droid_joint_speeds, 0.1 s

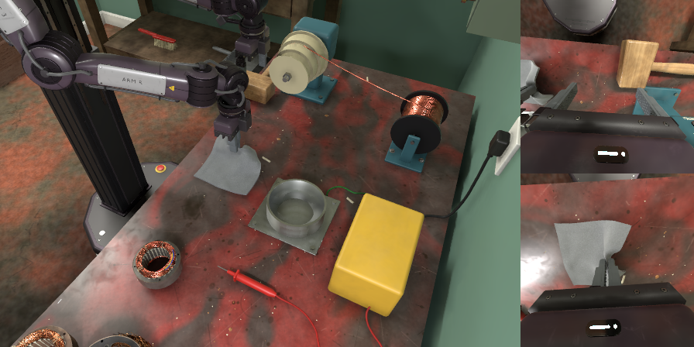R joints 16 -2 -33 65 -33 -78 62, 445 0 57, 0 -1 -100, -5 100 -1, 4. L joints -12 1 -3 107 6 -94 -3, 388 216 135, 0 0 -100, 0 100 0, 110. Torso joints 886. Camera 830 -595 762, -30 58 -76, 89 46 -1

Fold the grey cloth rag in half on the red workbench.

[-0.09, 0.03, 0.13, 0.20, -0.10, -0.13, -0.01, 1.00, 0.00, 0.00, 0.00, 0.00, 0.00, 0.00, 0.00, 0.00, 0.000]
